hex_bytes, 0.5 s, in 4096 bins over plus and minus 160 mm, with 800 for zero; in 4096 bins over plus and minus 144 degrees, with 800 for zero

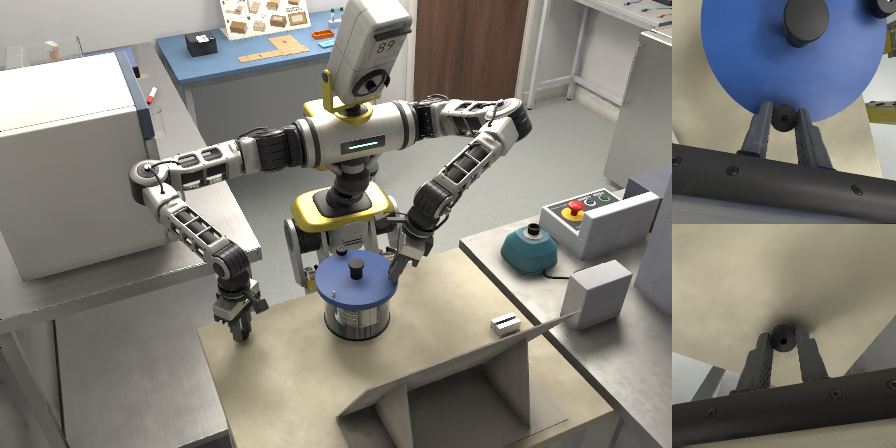R -246 1042 1003, 0 100 0, -48 0 -88, 25. L 103 910 1052, -34 94 5, 14 -1 99, 25. Base. Camera 1061, -2 59 80, 100 3 0

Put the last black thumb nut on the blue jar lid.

80E803630800800800D20800800800800800800D19800800800
